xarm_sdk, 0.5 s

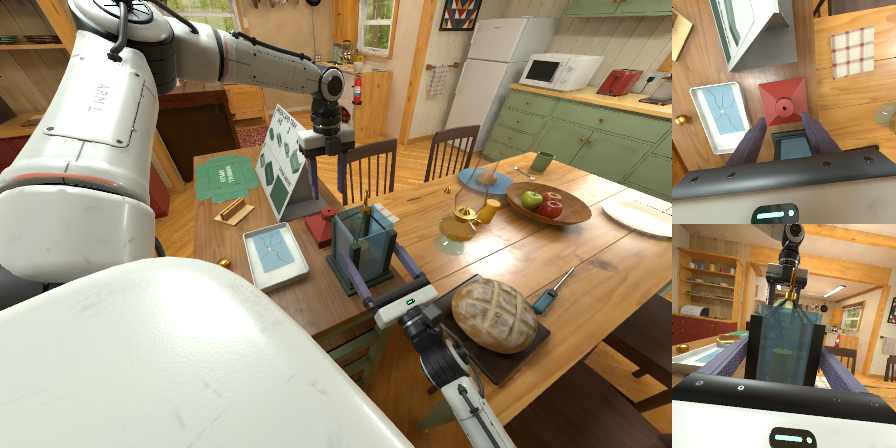R 439 259 110, 33 93 17, 94 -33 0, 112. L 492 447 156, 0 0 -100, 94 -34 0, 66. Base. Head 45 41. Camera 130 59 501, 53 53 -66, 70 -71 0
right.set_servo_cartesian([438.6, 259.2, 110.3, -0.1, -80.1, -109.4])
right.set_gripper_position(743)
left.set_servo_cartesian([491.8, 447.4, 155.9, -179.9, 0.2, 70.4])
left.set_gripper_position(438)
base.move(0.0, 0.0, 0.0)
head.move(44.7, 41.4)

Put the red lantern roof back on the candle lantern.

right.set_servo_cartesian([438.5, 259.4, 110.3, 0.1, -80.1, -109.6])
right.set_gripper_position(697)
left.set_servo_cartesian([494.4, 451.4, 112.1, -179.9, 0.2, 70.9])
base.move(0.0, 0.1, 0.0)
head.move(44.6, 41.3)
